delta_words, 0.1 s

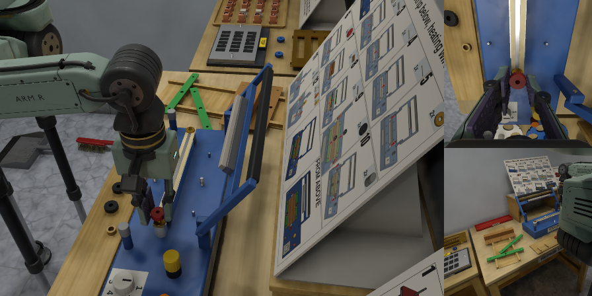R -125 538 492, 0 100 0, 99 0 -15, 23. Base. Camera 660, -2 64 77, 100 4 0

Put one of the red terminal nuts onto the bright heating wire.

R down 1 near 1 close 4 B500500500
